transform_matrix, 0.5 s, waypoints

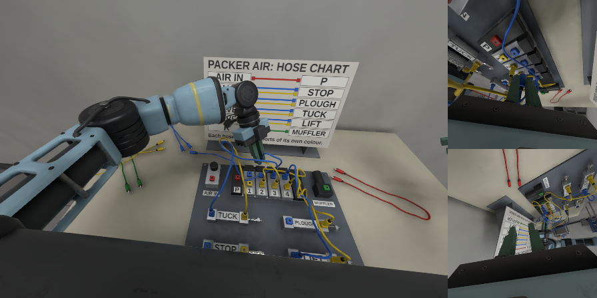R 464 -519 252, 26 70 -67, -94 34 0, 25. L 482 -82 123, -40 -36 -84, 71 -71 -3, 12. Base. Head 5 50. Camera 174 7 523, 64 6 -76, 9 -100 0
right matrix: -0.230 -0.939 0.257 0.464 -0.628 0.345 0.697 -0.519 -0.743 -0.001 -0.669 0.252; gripper: 0.025
left matrix: 0.586 0.708 -0.395 0.482 0.607 -0.706 -0.365 -0.082 -0.537 -0.026 -0.843 0.123; gripper: 0.012
base: 0.000 0.000 0.000
head: 0.094 0.870

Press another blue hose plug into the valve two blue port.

right matrix: -0.231 -0.939 0.256 0.464 -0.628 0.345 0.697 -0.519 -0.743 0.000 -0.669 0.251
left matrix: 0.587 0.707 -0.394 0.468 0.607 -0.707 -0.364 -0.094 -0.535 -0.025 -0.844 0.093; gripper: 0.000
